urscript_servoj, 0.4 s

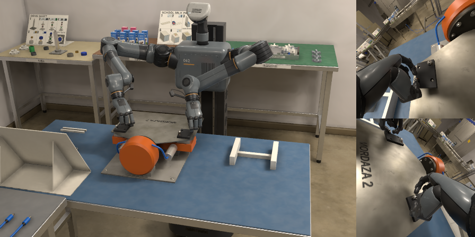R joints 67 97 -74 124 96 -40 0, 535 -259 121, -2 -1 -100, 74 67 -2, 8, tips 17 29 108, 25 64 109, 6 44 75, -13 41 67. L joints 106 53 -107 127 63 -79 129, 526 59 124, 1 -2 -100, -88 -48 0, 8, tips 18 -29 107, 25 -63 109, 6 -44 75, -13 -40 67. Torso joints 586. Base. Camera 2228 515 990, -87 -27 -41, -28 96 -3
servoj([1.1686, 1.6894, -1.2834, 2.1679, 1.6742, -0.6899, -0.0029]) # right
rq_move(233) # right
set_thumb([0.017, 0.029, 0.108]) # right
set_index([0.025, 0.064, 0.109]) # right
set_middle([0.006, 0.044, 0.075]) # right
set_ring([-0.013, 0.041, 0.067]) # right
servoj([1.8564, 0.9276, -1.8603, 2.2151, 1.1081, -1.3871, 2.2555]) # left
rq_move(233) # left
set_thumb([0.018, -0.029, 0.107]) # left
set_index([0.025, -0.063, 0.109]) # left
set_middle([0.006, -0.044, 0.075]) # left
set_ring([-0.013, -0.040, 0.067]) # left
set_torso([0.586])
set_base([0.000, 0.000, 0.0000])

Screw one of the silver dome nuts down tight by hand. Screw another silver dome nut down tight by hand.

servoj([1.1821, 1.5133, -1.1875, 1.8582, 2.2092, -1.0424, -0.9419]) # right
rq_move(231) # right
set_thumb([0.017, 0.028, 0.108]) # right
set_index([0.026, 0.064, 0.109]) # right
servoj([1.8483, 0.7090, -1.7607, 1.9665, 1.5213, -1.6890, 2.7329]) # left
set_index([0.025, -0.064, 0.109]) # left
set_middle([0.006, -0.043, 0.075]) # left
set_torso([0.588])
set_base([0.000, 0.000, -0.0003])
